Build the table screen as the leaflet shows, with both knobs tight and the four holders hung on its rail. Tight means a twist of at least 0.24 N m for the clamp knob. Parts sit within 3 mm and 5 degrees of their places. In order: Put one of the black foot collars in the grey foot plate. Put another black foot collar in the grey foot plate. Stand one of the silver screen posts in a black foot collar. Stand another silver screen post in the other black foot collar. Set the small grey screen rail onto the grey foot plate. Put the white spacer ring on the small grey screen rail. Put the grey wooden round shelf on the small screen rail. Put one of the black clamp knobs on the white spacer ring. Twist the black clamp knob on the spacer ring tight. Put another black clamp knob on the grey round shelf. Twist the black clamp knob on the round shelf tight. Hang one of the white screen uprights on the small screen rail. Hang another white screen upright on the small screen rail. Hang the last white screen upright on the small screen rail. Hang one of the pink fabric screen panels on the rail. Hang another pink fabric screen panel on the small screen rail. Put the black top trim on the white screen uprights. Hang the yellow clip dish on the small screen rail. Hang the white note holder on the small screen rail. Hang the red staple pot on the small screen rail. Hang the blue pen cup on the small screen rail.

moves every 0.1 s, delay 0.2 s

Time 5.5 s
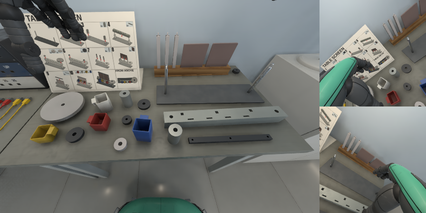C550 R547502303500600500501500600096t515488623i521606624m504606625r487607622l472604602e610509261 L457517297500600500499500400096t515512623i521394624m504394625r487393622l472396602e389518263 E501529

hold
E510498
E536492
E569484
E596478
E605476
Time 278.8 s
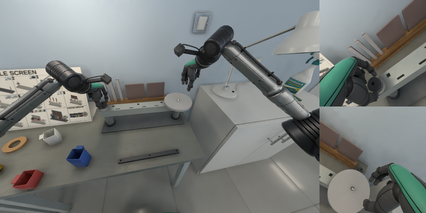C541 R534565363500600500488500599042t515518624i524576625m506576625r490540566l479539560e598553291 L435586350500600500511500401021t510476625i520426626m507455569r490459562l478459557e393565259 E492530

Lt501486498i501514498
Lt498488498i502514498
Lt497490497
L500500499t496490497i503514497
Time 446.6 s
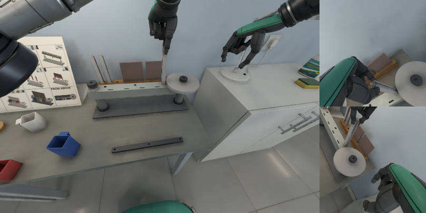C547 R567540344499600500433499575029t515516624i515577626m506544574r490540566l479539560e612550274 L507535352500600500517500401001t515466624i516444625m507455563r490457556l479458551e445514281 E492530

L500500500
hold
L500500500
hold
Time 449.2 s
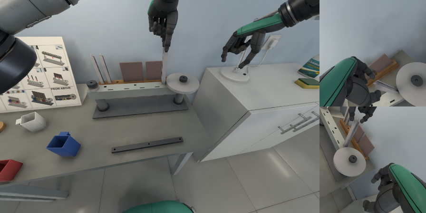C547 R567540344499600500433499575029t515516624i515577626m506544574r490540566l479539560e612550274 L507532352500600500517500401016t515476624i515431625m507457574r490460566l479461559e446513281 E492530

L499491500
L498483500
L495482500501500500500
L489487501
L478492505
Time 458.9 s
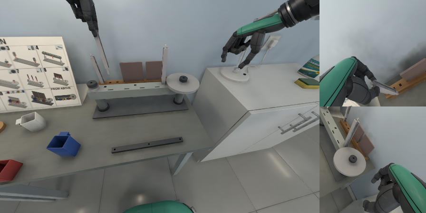C547 R567540344499600500433499575029t515516624i515577626m506544574r490540566l479539560e612550274 L441528370500600500520500402003t515467624i516442625m507455563r490458556l478458551e417516274 E492530

L525491485e502493499
L524494484
L523496484
L523497484500501500500
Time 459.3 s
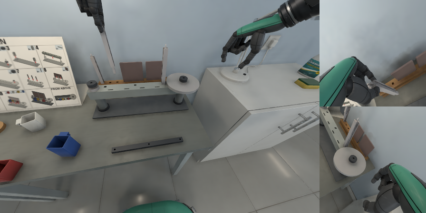C547 R567540344499600500433499575029t515516624i515577626m506544574r490540566l479539560e612550274 L451524364501600500519500402003t515467624i516442625m507455563r490458556l478458551e417514274 E492530

L524497484
L525499483t503482493r500499499
L525499483
L524500484499501500500
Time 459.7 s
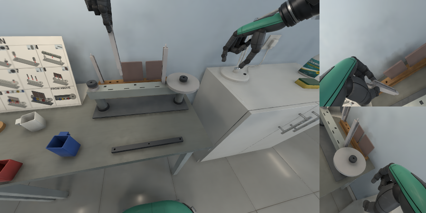C547 R567539344499600500433499575029t515516624i515577626m506544574r490540566l479539560e612550274 L461522357500600501518501402003t515467624i516442625m507455563r490458556l478458551e418514274 E492530

L523499485
L521502486
L516504487
L511506490
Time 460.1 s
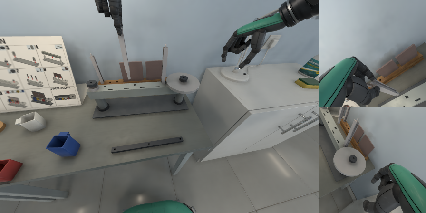C547 R567539344499600500433499575029t515516624i515577626m506544574r490540566l479539560e612550274 L471522351500600500517500401003t516467623i516442625m507455563r490457556l478458551e420513275 E492530

L507506493e498500499
L504504496
hold
hold
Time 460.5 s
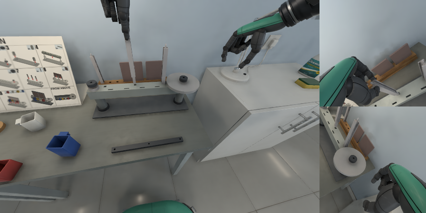C547 R567539344499600500433499575029t515516624i515577626m506544574r490540566l479539560e612550274 L476524347500600500517500402003t516467623i516442625m507455563r490457556l478458551e420514275 E492530

hold
L500500500
L500500500501500500500
L500501500502499501500
L500501500502499501500
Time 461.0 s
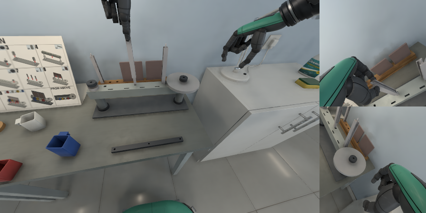C547 R567539344499600500433499575029t515516624i515577626m506544574r490540566l479539560e612550274 L477525346500600500517500401003t516467623i516442625m507455563r490457556l478458551e420514275 E492530

L500501499
L500501499501500500500
hold
hold
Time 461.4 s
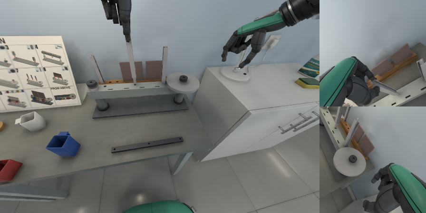C547 R567539344499600500433499575029t515516624i515577626m506544574r490540566l479539560e612550274 L477525347500600502518502402003t516467623i516442625m507455563r490457556l478458551e419514275 E492530

hold
hold
L499500500
hold
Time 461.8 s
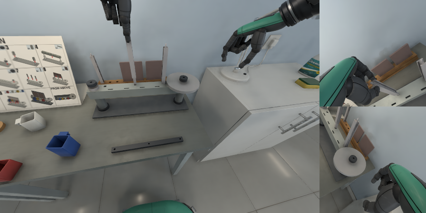C547 R568539344499600500433499575029t515516624i515577626m506544574r490540566l479539560e612550274 L477526347500600503518503402003t516467623i516442625m507455563r490457556l478458551e419514275 E492530

L499500500
L499500500
hold
L500501500
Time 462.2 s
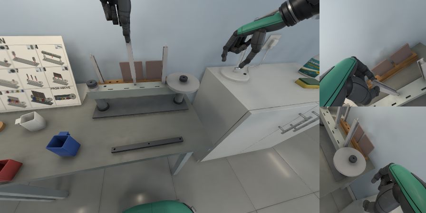C547 R567539344499600500433499575029t515516624i515577626m506544574r490540566l479539560e612550274 L477526347500600503518503402003t516467623i516442625m507455563r490457556l478458551e419514275 E492530

L500501500
L500502500
hold
L500501499
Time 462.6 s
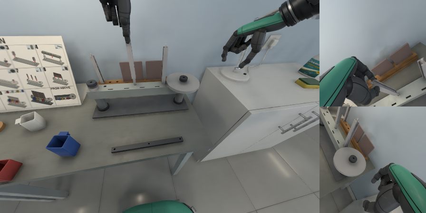C547 R567539344499600500433499575029t515516624i515577626m506544574r490540566l479539560e612550274 L476526347500600503518503402003t516467623i516442625m507455563r490457556l478458551e419515275 E492530

L500502499t501485495i503516494
L500503500
L500503500
L500504500
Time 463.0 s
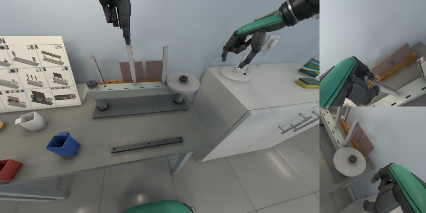C547 R567539344499600500433499575029t515516624i515577626m506544574r490540566l479539560e612550274 L476527347500600503518503402001t516465623i517443624m507455563r490457556l479458551e418515275 E492530

L500505499
L500506500
L500505500
L500505500
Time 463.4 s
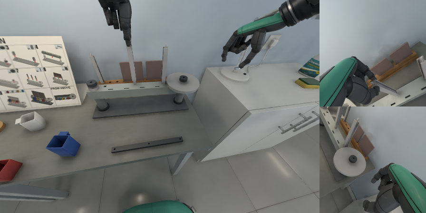C547 R567539344499600500433499575029t515516624i515577626m506544574r490540566l479539560e612550274 L476529347500600503518503402001t516465623i518443625m507455563r490457556l479458551e418516275 E492530

L500505500
L500505500
L500505499
L500505499
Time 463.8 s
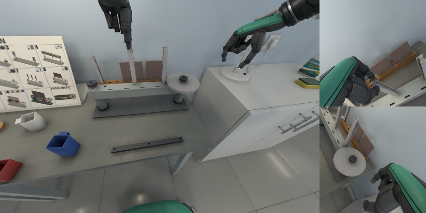C547 R567539344499600500433499575029t515516624i515577626m506544574r490540566l479539560e612550274 L476531347500600503518503402001t516465623i518443625m507455563r490457556l479458551e418517275 E492530

L500505500t502484494
L500504500
L500504500
L500503500
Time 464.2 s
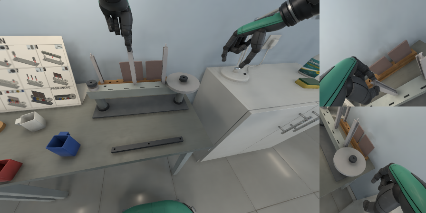C547 R567539344499600500433499575029t515516624i515577626m506544574r490540566l479539560e612550274 L476533347500600503518503402001t516465623i518443625m507455563r490457556l479458551e417518275 E492530

L500502500
L500502499
L500502499
L500502500
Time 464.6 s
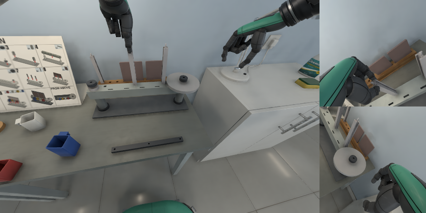C547 R567539344499600500433499575029t515516624i515577626m506544574r490540566l479539560e612550274 L476534347500600503518503402001t516465623i518443625m507455563r490457556l479458551e417519275 E492530

L500502500
L500502500
L500503500
hold
L500500500
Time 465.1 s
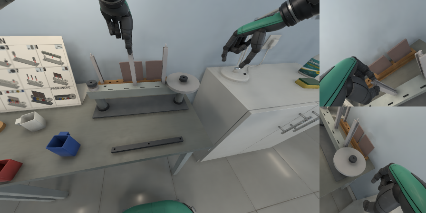C547 R567539344499600501433499575029t515516624i515577626m506544574r490540566l479539560e612550274 L476535347500600503518503402001t516465623i518443625m507455563r490457556l479458551e416519275 E492530

hold
Lt503484495i501516493
hold
hold
hold
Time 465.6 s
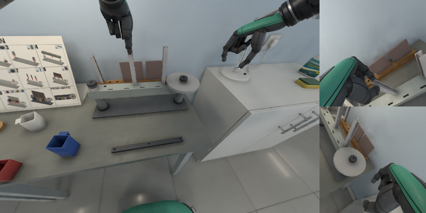C547 R567539344499600500433499575029t515516624i515577626m506544574r490540566l479539560e612550274 L476535347500600503518503402001t516465623i517443624m507455562r490457556l479458551e416519275 E492530

Lt502487495i502513495
Lt501495499i501505499
Lt500501500i500499500
Lt500501500i500499500
Lt500502500i500499500
Lt500502500i499498500
Lt500505500i499494500m500500501r500500501l500500501
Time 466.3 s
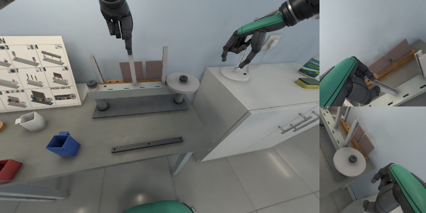C547 R567539344499600500433499575029t515516624i515577626m506544574r490540566l479539560e612550274 L476535347500600503518503402003t516467624i516442625m507455562r490457556l479458551e417519275 E492530

Lt499507500i499491500m500501505r500502505l500502504
Lm500503506r500501505
Lt499504501i500495501m499501507r500501505l500501505
Lm499500504r500501505l500501505
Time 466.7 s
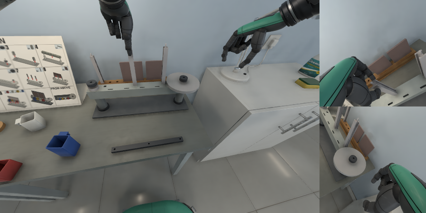C547 R567539344499600500433499575029t515516624i515577626m506544574r490540566l479539560e612550274 L476535347500600503518503402011t516472624i515436625m507456564r490458557l479459552e416519275 E492530

L499499500i500499500r500501505
L499498500m500500502
L500494500m500500502l500500501
L500490499m500500502
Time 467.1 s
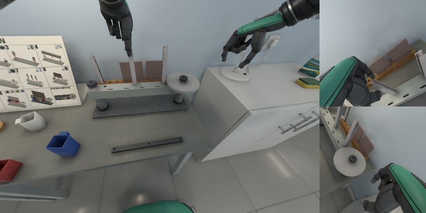C547 R567539344499600500433499575029t515516624i515577626m506544574r490540566l479539560e612550274 L476535347500600503518503402017t515476625i515431625m506457571r490459565l479461559e416519275 E492530

L500491499m500499502
hold
hold
hold
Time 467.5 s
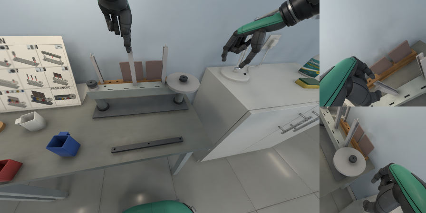C547 R567539344499600501433499575029t515516624i515577626m506544574r490540566l479539560e612550274 L476532347500600503518503402017t515476625i515430625m506457573r490459566l479461559e417518275 E492530

Lm500500501
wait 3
L499491500
L498483500499500500500
L495482501498501500500
L490488503
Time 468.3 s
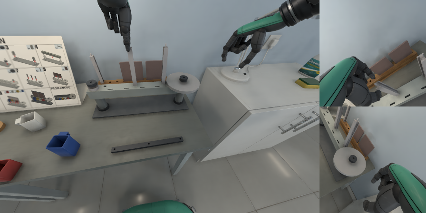C547 R568535341499600500434499575029t515516624i515577626m506544574r490540566l479539560e611546271 L476526345500600503517503401017t515476625i515430625m506457574r490459566l479461559e417514274 E492530

L479494510499500500500
L469499518
L463502523
L462503523
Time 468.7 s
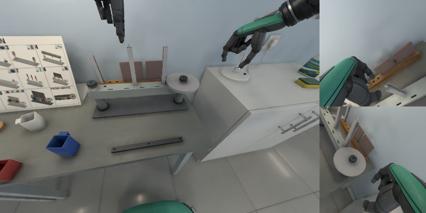C547 R567539344499600501433499575029t515516624i515577626m506544574r490540566l479539560e612550274 L470526349500600500517501402017t515476625i515430625m506457574r490459566l479461559e418515274 E492530

L463504521
L464505518500499500500e491502495
L466508518e492502496
L467511518e493504497
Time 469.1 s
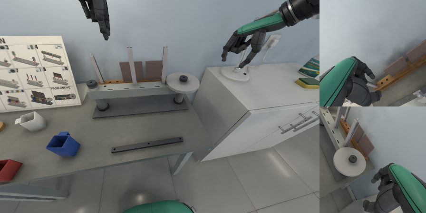C547 R567539344499600500433499575029t515516624i515577626m506544574r490540566l479539560e612550274 L455527358500600500518500402017t515476625i515430625m506457574r490459566l479461559e414517273 E492530

L468515519
L468514519
L469517518501499500500
L470518517
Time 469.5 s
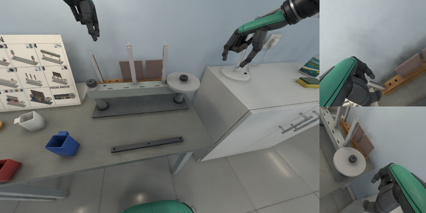C547 R568535341499600500434499575029t515516624i515577626m506544574r490540566l479539560e611545271 L442528365500600500517500401017t515476625i515430625m506457574r490459566l479461559e411514271 E492530

L472519517
L475520516
L480520514
L484519511
